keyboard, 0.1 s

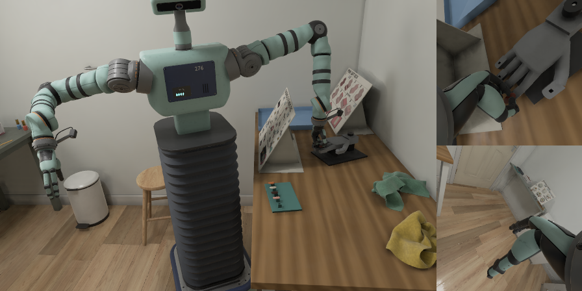R -524 453 767, 0 100 0, 27 0 -96, 81, tips 13 -10 103, 18 89 104, 3 90 105. L 405 601 1178, 18 86 -48, 28 -51 -81, 0, tips 16 -30 90, 16 -43 91, 5 -38 54. Base. Camera 676, -4 42 91, 100 8 0

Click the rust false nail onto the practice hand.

L> r8 s3
